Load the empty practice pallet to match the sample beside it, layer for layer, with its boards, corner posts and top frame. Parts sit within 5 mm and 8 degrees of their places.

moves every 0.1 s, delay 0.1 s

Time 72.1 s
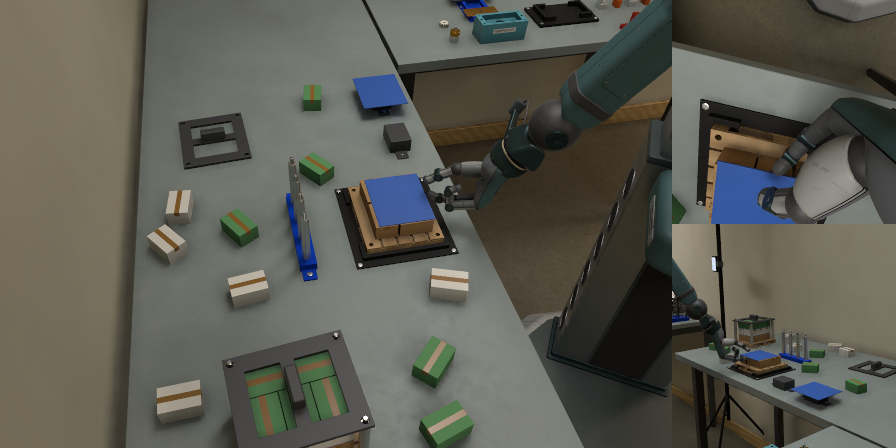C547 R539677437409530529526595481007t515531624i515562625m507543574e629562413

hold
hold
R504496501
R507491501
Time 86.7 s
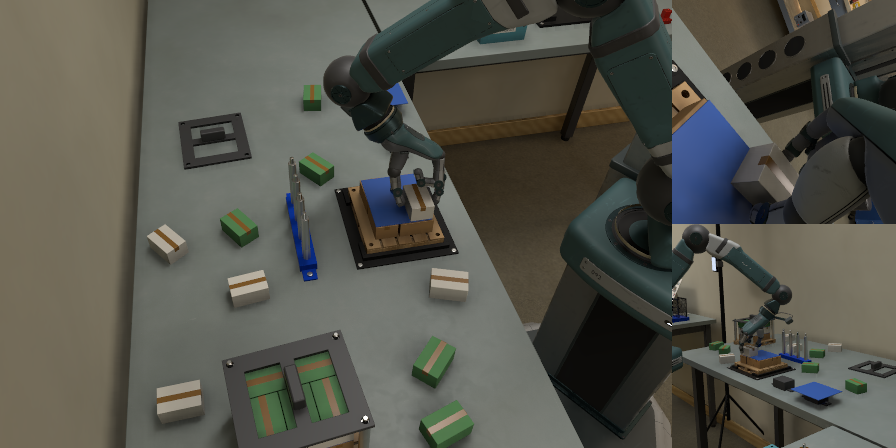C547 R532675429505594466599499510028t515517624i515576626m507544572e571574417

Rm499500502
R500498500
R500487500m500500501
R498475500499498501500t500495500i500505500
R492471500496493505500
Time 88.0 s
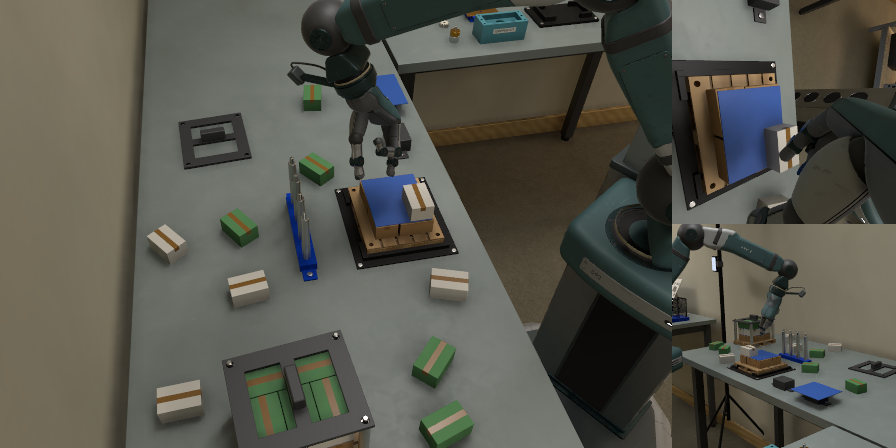C547 R511657427499581442572541556035t515512624i515581626m506544574e574572414

R469491499494472514500
R468491499495472514500
R468490499496471514500
R468491498497471514500
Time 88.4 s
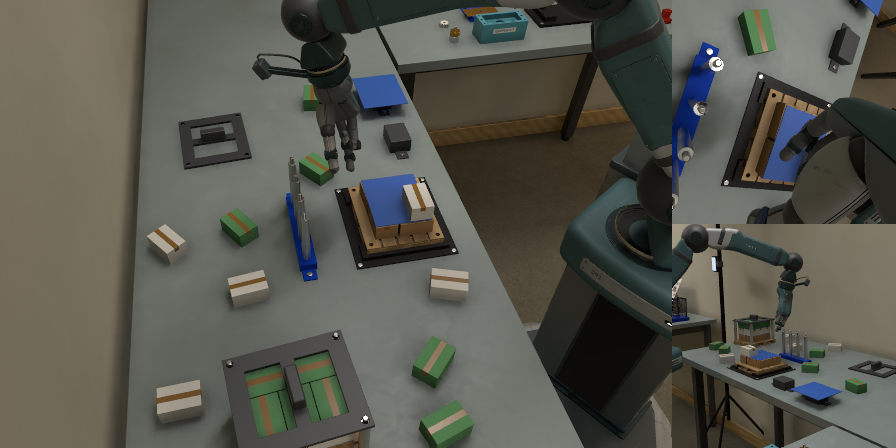C547 R497653426509576435532559574035t515512624i515581626m506544574e571574414

R468492497498471513500
R469495497499471513500
R469499497501471513500
R468504496502471512500
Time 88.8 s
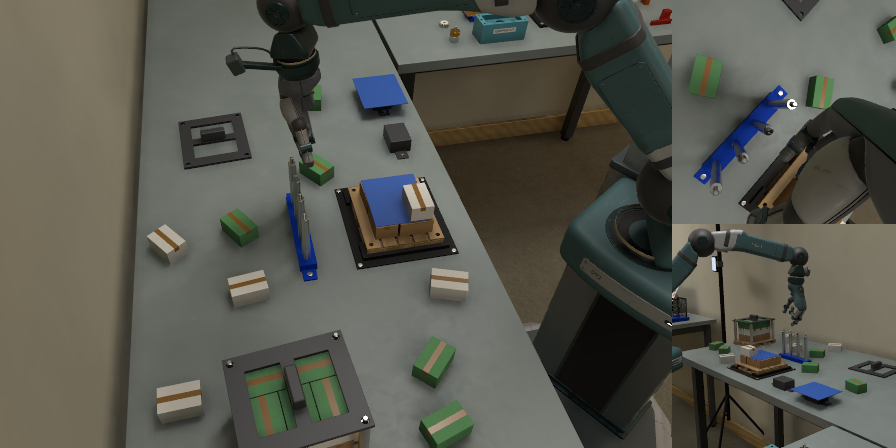C547 R484649425523577440486564576035t515512624i515581626m506544574e565578414

R468508495503471512500
R468512494504470512500
R470513493505470511500
R470514493506471511500
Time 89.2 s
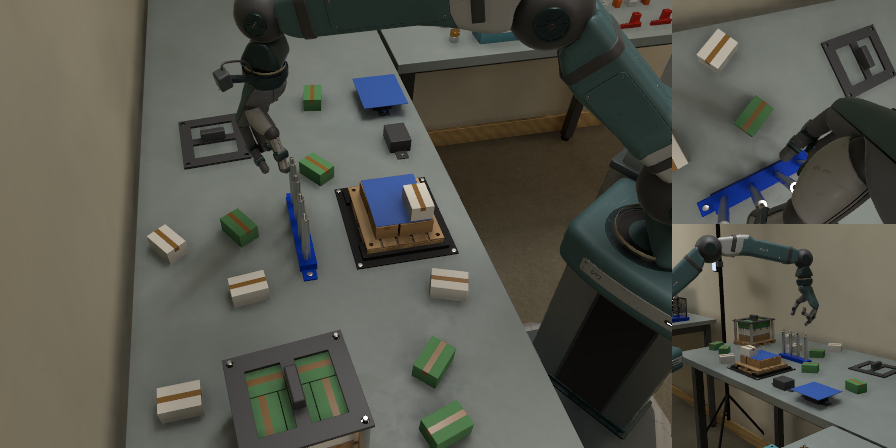C547 R470652423533584456443555561035t515512624i515581626m506544574e559584413

R469515494507471512500
R470515493508471511500
R471515492509471511500
R471515492510472511500
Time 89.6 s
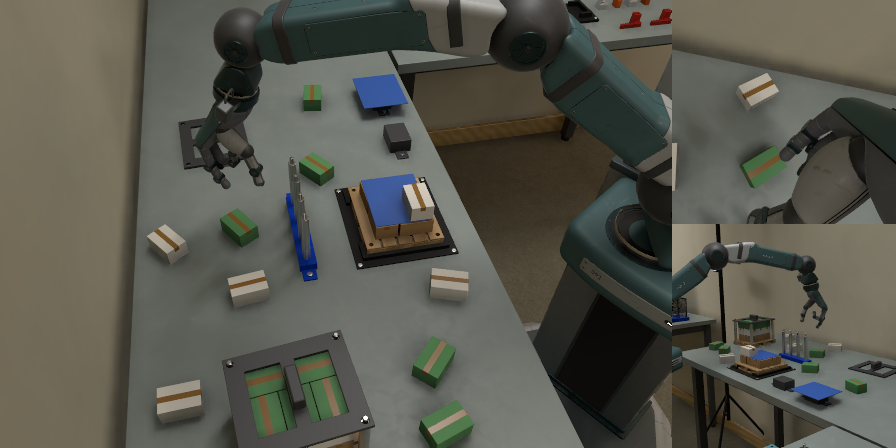C547 R457659421534592480414539533035t515512624i515581626m506544574e553590411

R471514492511472511500
R472514493512472511500
R472515493513473511500
R473516492514473511500
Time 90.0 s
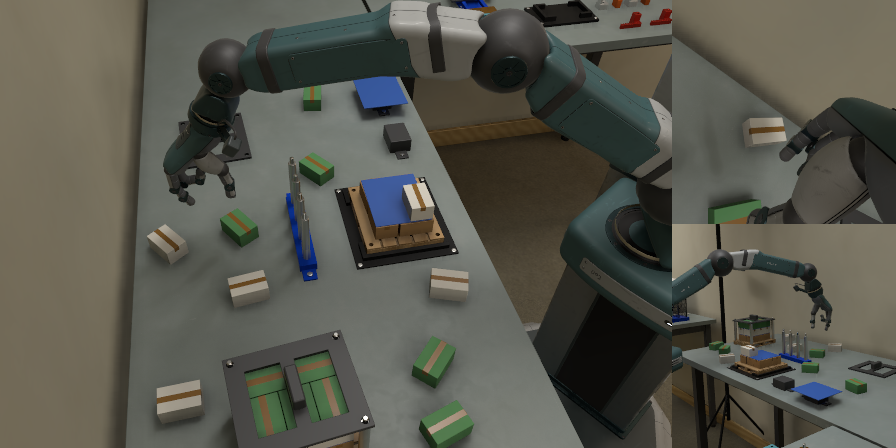C547 R444665420521597509402522497035t515512624i515581626m506544574e548596409

R473516492515474511500
R473517493516475511500
R475518494516477511500
R480518495513482509500
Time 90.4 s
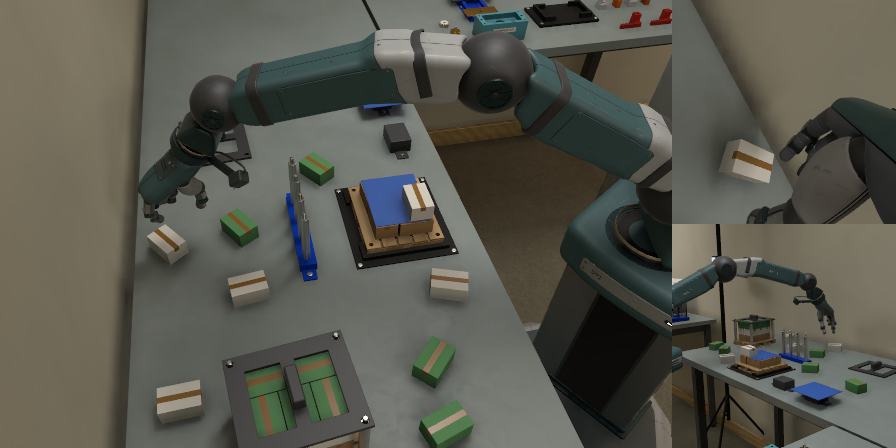C547 R431672418497594534408512462035t515512624i515581626m506544574e544602407

R487517496509488506500
R494511498505494503500
R498504499
hold
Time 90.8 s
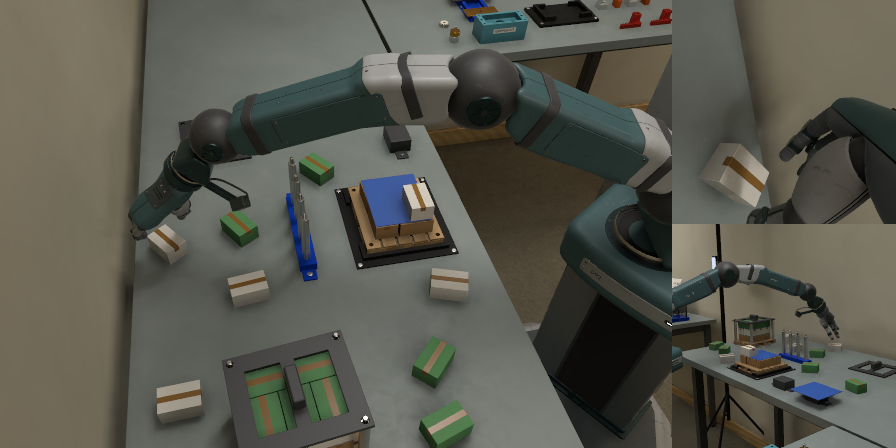C547 R424678417481587546417511446035t515512624i515581626m506544574e542606406

hold
R500510500
R500519500
R500522500
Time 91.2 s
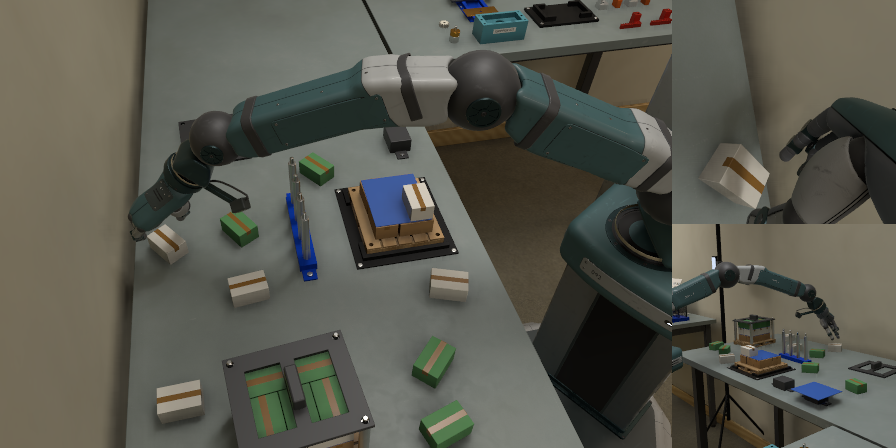C547 R424680416481587546417510446035t515512624i515581626m506544574e542607405

R500517500t500506500i500495500
R501513500
R500509500t500506500i500494500
R500505499t500504500i500493500
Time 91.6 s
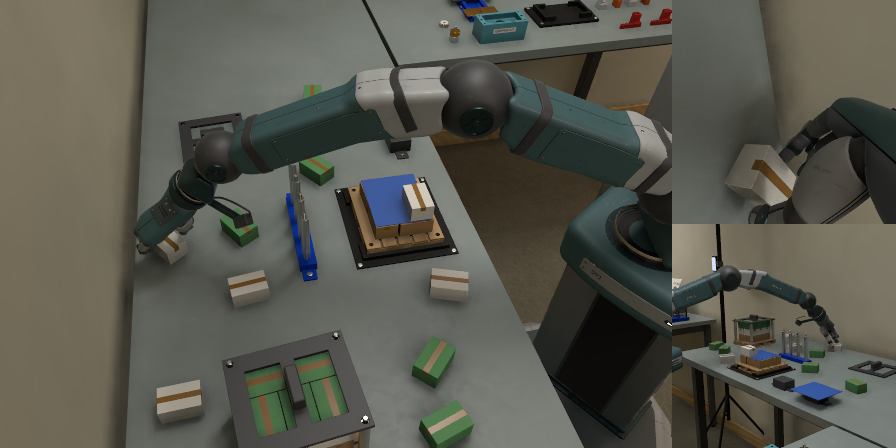C547 R424688417481587546417510446029t515516624i515578626m506544574e540610406

R500503499t500504500i500493500
Rt500504500i500492499
Rt501502500i501495499
Rt501507499i501492498m500500498
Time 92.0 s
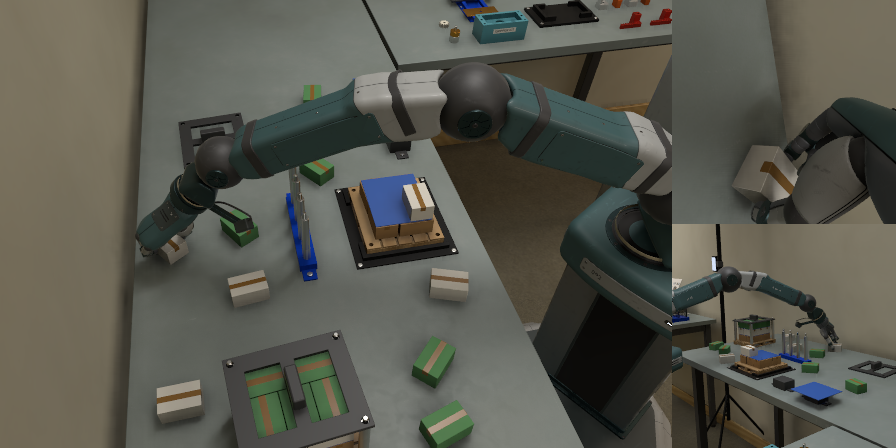C547 R424689416481587546417510446024t514519625i515572626m506544574e540611406

Rt502511498i502489498m500500497
Rt501512498i501489498m500500497
Rt501512498i501487498m500500497
R500498500i501487497m500500497
R501486500m500500497
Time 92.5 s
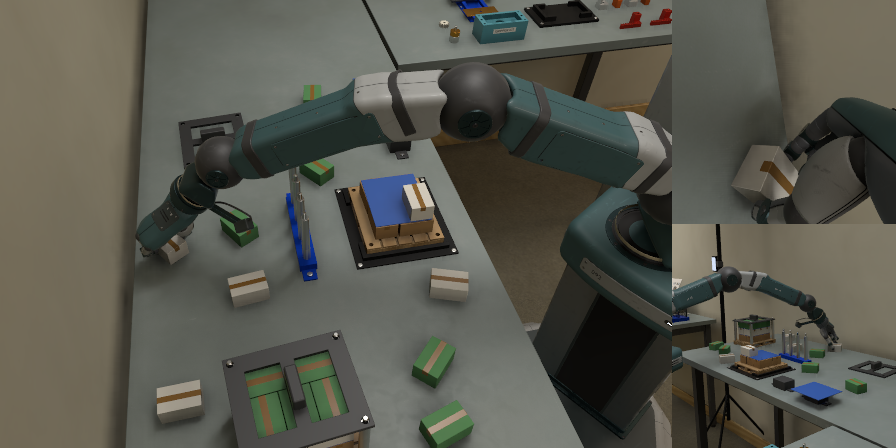C547 R424689416481587546417510446022t515520625i515571626m507544571e540611406

R504472501m500500497
R515467504499501500500
R528468508498504499500m500500497
R541467512497506499500
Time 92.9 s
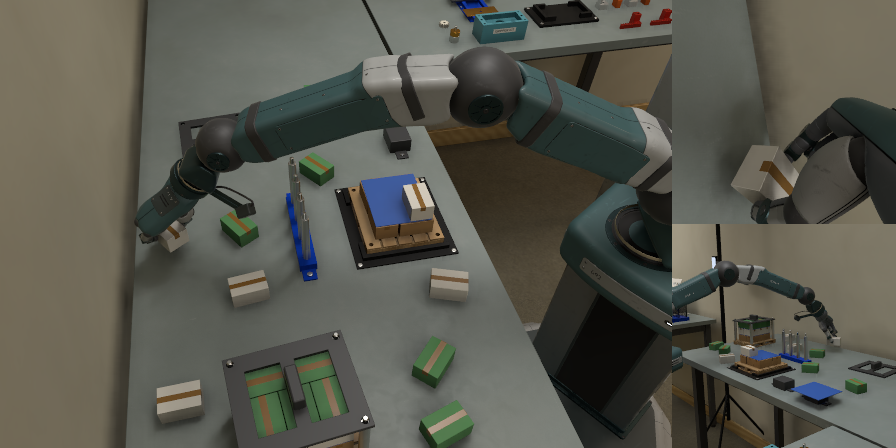C547 R427680417481587545416510446022t515520625i515570626m507544567e544603406

R551467515497507498500m500500497
R555467516496508498500
R556467517496509498500
R555468517496509497500m500501499
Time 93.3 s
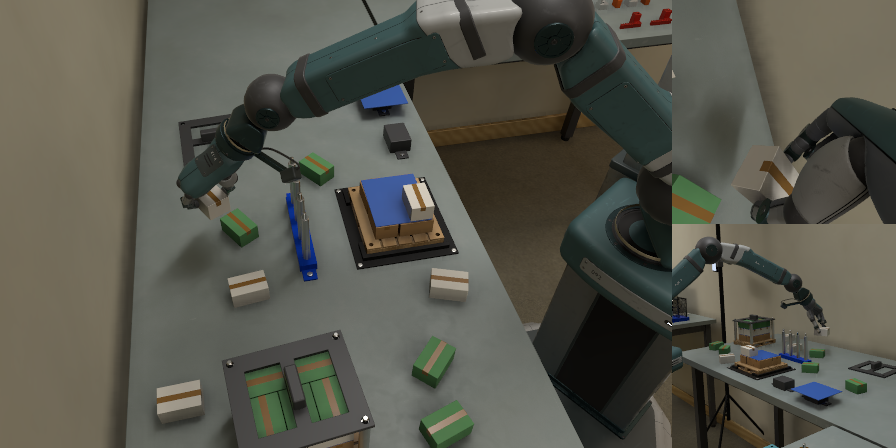C547 R448666422486589543411508454022t515520625i515570625m507544564e560581407

R555469517496509497500
R557475519496510497500
R560482520496511498500
R561495520496512498500
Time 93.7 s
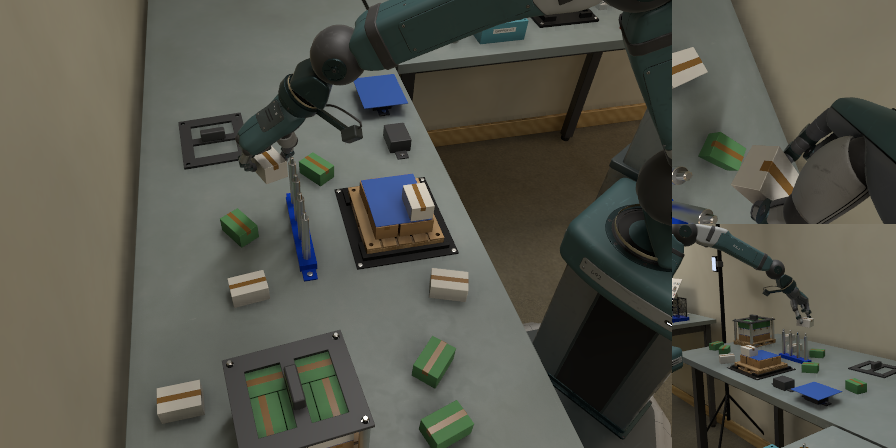C547 R472653429494592539406508466023t515520625i515570625m507545563e582567407

R562507519496512497500
R562513519496513497500
R562514520496514498500
R561515521496515498500
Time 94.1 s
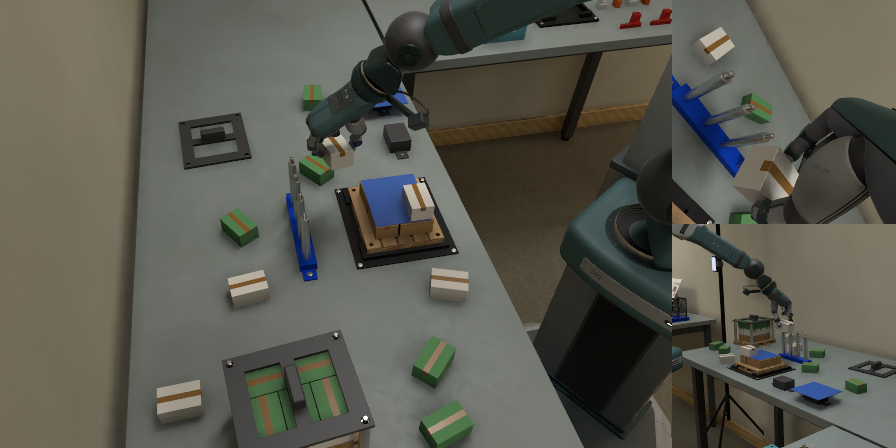C547 R503655437503595532401508486023t515520625i515570625m507545563e606559405

R558516519496515498500
R546517516497512498500
R532516512498508499500
R516510508499505499500
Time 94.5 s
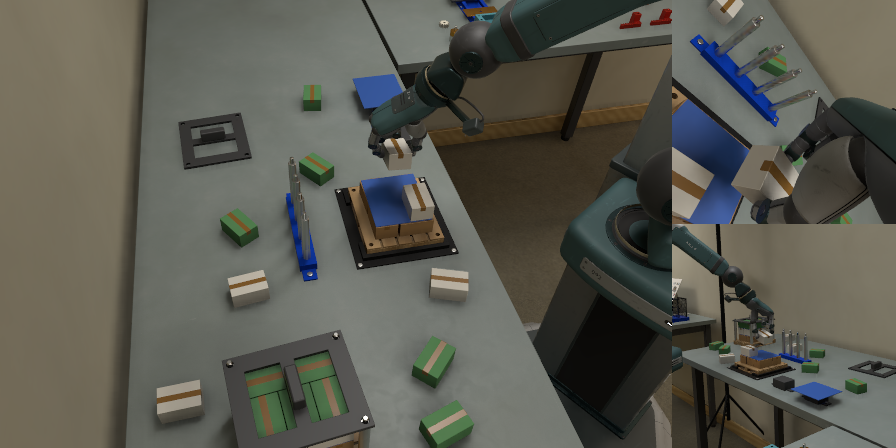C547 R525662443509596526400509504023t515520625i515570625m507545563e616558402

hold
hold
Rt499512498
R501500501
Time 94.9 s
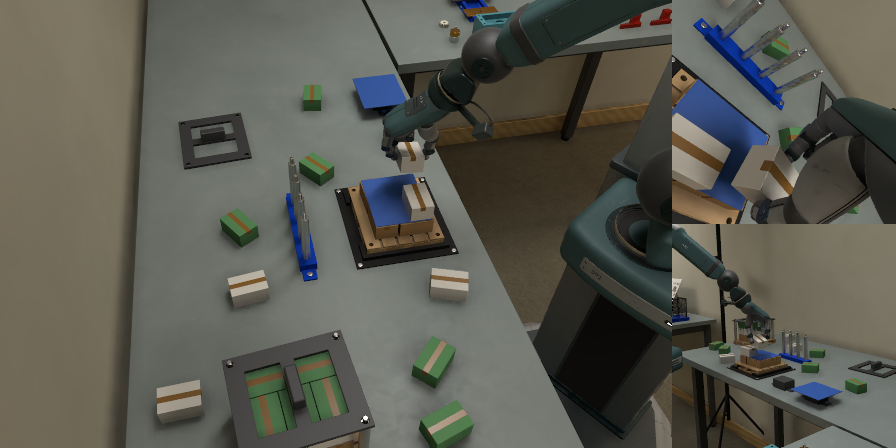C547 R528664444511596525401509507023t515520625i515570625m507545563e616558402

hold
R500506500502498500500
R501516499504494499500
R501522498504493499500
